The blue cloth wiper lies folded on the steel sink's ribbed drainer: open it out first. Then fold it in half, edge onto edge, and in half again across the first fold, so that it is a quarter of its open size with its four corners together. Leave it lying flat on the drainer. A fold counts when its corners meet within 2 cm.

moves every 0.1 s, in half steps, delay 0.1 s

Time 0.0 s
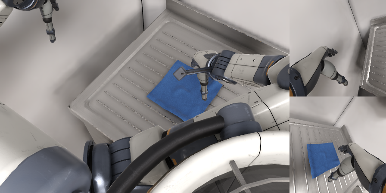C559 R531664360500600499487501599096t515488623i521606624m504606625r487607622l472604602e549569291 L430628387500600501513501401096t515512623i521394624m504394625r487393622l472396602e384613329

hold
R500504500 L500504500
R500516500e500516500 L500516500e500516500
R500532500e500532500 L500532500e500532500
R500546500e502546499 L500546500e500544500
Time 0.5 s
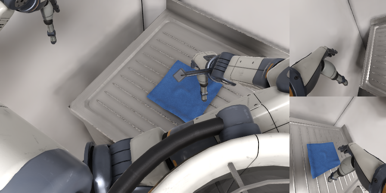C559 R531667360500600499487501599096t515488623i521606624m504606625r487607622l472604602e549571291 L430631387500600501513501401096t515512623i521394624m504394625r487393622l472396602e384615328

R500554500e506556498 L500554500e499550498
R500552500e506554498 L500552500e499550498
R500542500e502544499 L500542500e500542500
R500536500e497536499 L500536500e500538500
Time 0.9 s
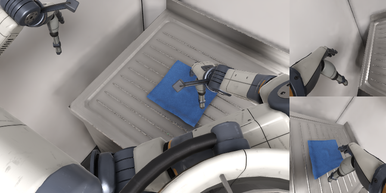C559 R531678360500600499487501599096t515488623i521606624m504606625r487607622l472604602e550582290 L430642387500600501513501401096t515512623i521394624m504394625r487393622l472396602e383625328

R500540500e498540501 L500540500e500540500
R500542500e500542500 L500540500e500540500
R500542500e500540500 L500542500e500542500
R500532500e494528502 L500532500e501536502
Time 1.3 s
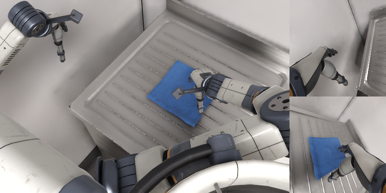C559 R531687360500600499487501599096t515488623i521606624m504606625r487607622l472604602e550591290 L430650387500600501513501401096t515512623i521394624m504394625r487393622l472396602e383634328

R500516500e491514501 L500518500e502522503
R500504500e494502502
hold
hold
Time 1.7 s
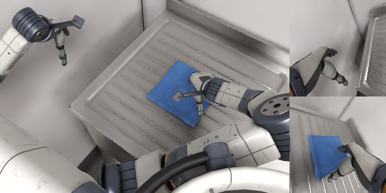C559 R531690360501600499487501599096t515488623i521606624m504606625r487607622l472604602e549594291 L430653387500600501513501401096t515512623i521394624m504394625r487393622l472396602e384639329

L500502500
hold
Lm500502500
Li498500500m500519499r500511501l500502501
Li496500500m500544485r500542494l502524507
Li495500500m501556462r502564467l506554496
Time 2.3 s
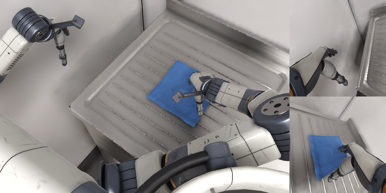C559 R531690360500600499487501599096t515488623i521606624m504606625r487607622l472604602e549595291 L430654387500600501513501401096t515512623i521394624m504398625r487395622l472396602e384639329

Li496500500m502543456r503553448l507562468
Lm502520467r502525452l504540454
Lm501505486l502513464
Lm501501493
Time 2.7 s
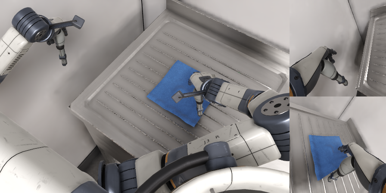C559 R531690360500600499487501599096t515488623i521606624m504606625r487607622l472604602e549595291 L430654387500600501513501401071t515512623i516395624m506456582r490460575l478462578e384639329

Lm500500495r500500498
Rm500498500 Lr500500499l501500498
Ri498500500m500481499r500489501l500498501
Ri496500500m500456485r500458494l502476507 Ll500500498
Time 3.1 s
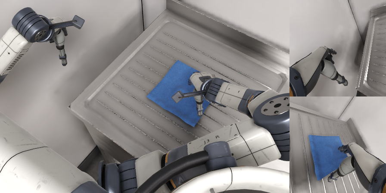C559 R531690360500600499487501599096t515488623i521606624m504606625r487607622l472604602e549595291 L430654387500600501513501401071t515512623i515395624m506457574r490460567l479461563e384639329

Ri495500500m502444462r502436467l506446496 Ll500500498
Ri496500500m502457456r503447447l507438468
Rm502480467r502475452l504460454 Ll500500498
hold
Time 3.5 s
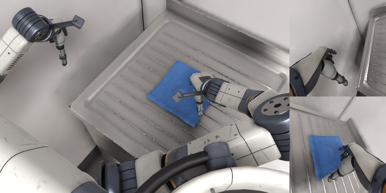C559 R531690360500600499487501599074t515488623i516605624m505548592r489544593l477552599e549595291 L430654387500600501513501401071t515512623i515395624m506457574r490460566l478461561e384639329

Rm500498493l501500485
Rm500500495r500500498l501500497
R496502512500492500500l501500498
R489502534500480500500
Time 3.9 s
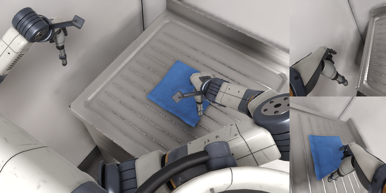C559 R531690360500600499487501599071t515488623i515605624m506543576r490540567l479539563e549595291 L430654387500600501513501401071t515512623i515395624m506457574r490460566l478461560e384639329

R482502551500472500500r500500499l500500498
R477504558500468500500l500500498
R474522561500460500500
R474542561500450500500e456544591
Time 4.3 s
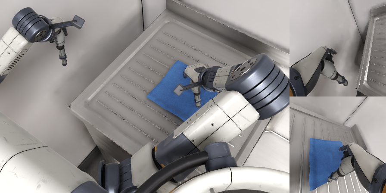C559 R528691369501600499469501595072t515488623i515605624m506543574r490540566l478539561e538589308 L430654387500600501513501401071t515512623i515395624m506457574r490460566l478461560e384639329

R483552539498456501500e487560558
R495546511500470500500
R502528499503484501500
hold
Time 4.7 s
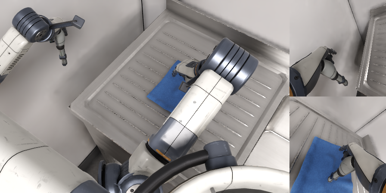C559 R523701378501600499441502581072t515488623i515605624m506543574r490540566l478539560e532599322 L430654387500600501513501401071t515512623i515395624m506457574r490460566l478461560e384639329

R503502501500500500500
hold
R500500500
hold
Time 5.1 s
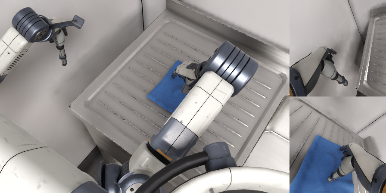C559 R524702378500600499439501579072t515488623i515605624m506543574r490540566l478539560e533601322 L430654387500600501513501401071t515512623i515395624m506457574r490460566l478461560e384639329

R500504500
R502508499
R502510499
R500510500
R500510500
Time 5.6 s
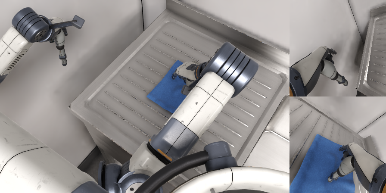C559 R524703378500600499439501579072t515488623i515605624m506543574r490540566l478539560e533602323 L430654387500600501513501401071t515512623i515395624m506457574r490460566l478461560e384639329

R500510500
R500510500
R500500500
hold
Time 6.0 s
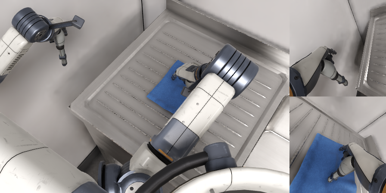C559 R524705378500600500439500579073t515487623i515606623m506543574r490540566l478539560e534603323 L430653387500600501513501401071t515512623i515395624m506457574r490460566l478461560e384639329

hold
hold
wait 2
R500500500500502500500
R498502494500514500500
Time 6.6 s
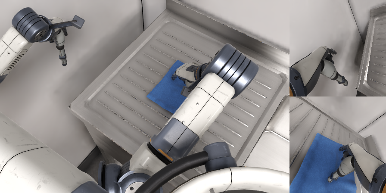C559 R524705378500600499439501579072t515487623i515606624m506543574r490540566l478539560e534603323 L430654387500600501513501401071t515512623i515395624m506457574r490460566l478461560e384639329

R495502486500528500500
R495502482500536500500
R494502480500538500500
R494502480500538500500i500498500
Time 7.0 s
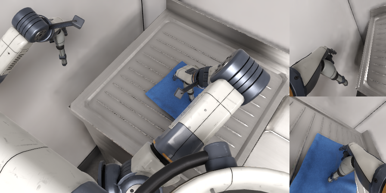C559 R523705375500600499454501589072t515487623i515606623m506543574r490540566l478539560e539602317 L430654387500600501513501401071t515512623i515395624m506457574r490460566l478461560e384639329

R494504480500538500500
R495504479500536500500
R496504481500536500500
R497504482499538498500
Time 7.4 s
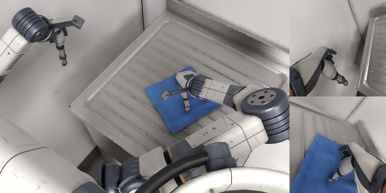C559 R521705371500600499480501598072t514487623i515605623m506543574r490540566l478539560e551613302 L430653387500600501513501401071t515512623i515395624m506457574r490460566l478461560e383639329

R496504481499538498500i499497501
R496504481500538500500i500495502
R496504481500538500500t502501500i500493502
R494504480500538500500i501492502
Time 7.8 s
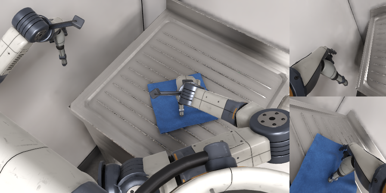C559 R520704367500600499508501600072t514487623i515604624m506543574r490540566l478539560e554620297 L430654387500600501513501401071t515512623i515395624m506457574r490460566l478461560e384639329

R494506480498538501500i500492502
R494506480498536501500i500493502
R494506480498536501500i500494502
R494506480498538501500t499500500i500494501
